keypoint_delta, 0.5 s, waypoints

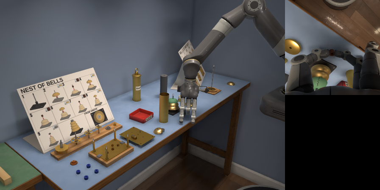R 254 681 1363, 0 100 0, -20 0 -98, 11, tips 0 -20 158, 30 111 168, 0 14 160, -30 105 170. Camera 701, 0 39 92, 100 0 0

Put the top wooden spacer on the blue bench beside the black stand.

R503515500500501504498501495t500498500i500499500m500502500r500500500
